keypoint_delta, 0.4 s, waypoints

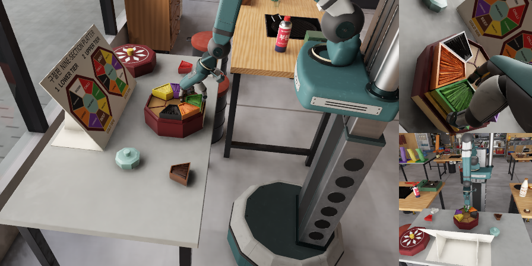R 1 695 963, 15 98 13, -99 16 -3, 39, tips 15 9 124, 15 82 126, 6 44 64. Base. Camera 793, 2 67 75, 100 -3 0

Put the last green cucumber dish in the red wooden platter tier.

R500504500508499500493501500t500494500i500506500m500500500 B500500500
